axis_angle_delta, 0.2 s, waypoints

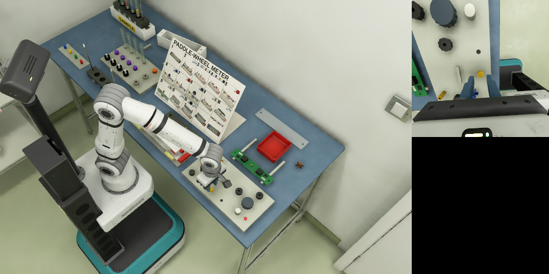R 268 -361 47, 1 0 -100, -100 0 -1, 29. Base. Camera -207 -819 1356, 39 40 -83, 72 -69 0

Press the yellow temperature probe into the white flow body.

position: 0.1 -0.1 -0.2; rotation: -0.65 0.76 0.01 0.4
base: 0.0 0.0 0.0
